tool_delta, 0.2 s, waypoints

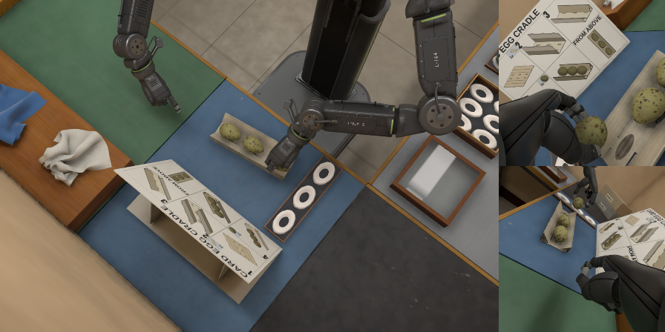R -237 1327 639, 0 100 0, 59 0 -81, 0, tips 27 66 79, 24 92 102, 5 34 54, -8 32 49, -18 31 46. L 88 1327 457, 0 100 0, 72 0 70, 39, tips 13 -11 105, 20 -63 105, 6 -63 105, -8 -36 47, -18 -35 43. Base. Camera 1419, 1 95 31, 100 -1 0

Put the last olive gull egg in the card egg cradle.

R500500500t500500500i500500500m500499500r500500500l500500500 L514510509500500483485t500490499i499505500m500505499r500501501l500500500 B500500500
